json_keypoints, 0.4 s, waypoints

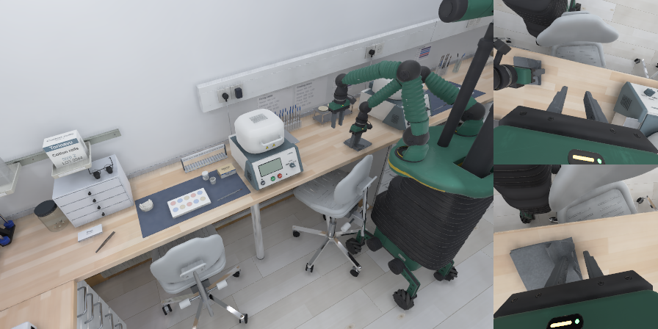R 452 162 23, -2 17 -99, -10 98 17, 36. L 436 342 251, 0 0 -100, 0 100 0, 39. Base. Camera -597 1320 1115, 72 -28 -63, -43 -90 -10
{"right": {"points": [454.0, 141.3, 141.5, 454.7, 134.2, 18.4, 448.8, 189.4, 28.1]}, "left": {"points": [436.7, 342.2, 371.4, 436.1, 371.3, 251.3, 436.3, 312.1, 251.5]}, "base": [0.0, 0.0, 0.000]}

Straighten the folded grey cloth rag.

{"right": {"points": [451.4, 164.6, 149.0, 452.3, 157.9, 25.9, 446.4, 213.1, 35.8]}, "left": {"points": [436.7, 342.7, 371.2, 436.1, 371.7, 251.1, 436.3, 312.6, 251.4]}, "base": [-0.1, 0.0, 0.000]}
